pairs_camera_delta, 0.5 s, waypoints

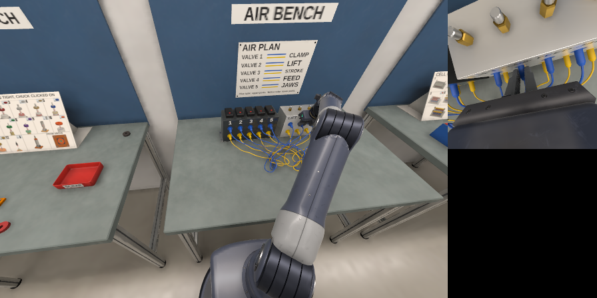R 429 -138 889, -6 25 97, 99 -8 8, 13. Base. Camera 657, 0 -69 -72

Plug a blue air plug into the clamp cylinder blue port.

position x=+0 y=+0 z=+0 rotation rx=+0.1 ry=+0.1 rz=+0.0 grip=+13
